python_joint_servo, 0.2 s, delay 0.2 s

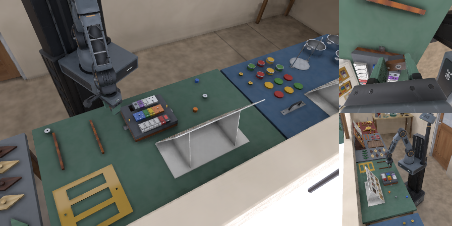R joints 28 16 140 0 24 65, 316 -136 120, 0 0 -100, -100 6 0, 44. Torso joints 568. Base. Camera 878 -543 919, -33 53 -78, 80 59 6
arm.servo_j([0.490, 0.285, 2.446, -0.001, 0.412, 1.143])
arm.gripper.move(0.044)
torso.move(0.568)
base.move(0.000, 0.000, 0.000)

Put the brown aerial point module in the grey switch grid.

arm.servo_j([0.221, 0.286, 2.485, 0.023, 0.374, 1.730])
arm.gripper.move(0.036)
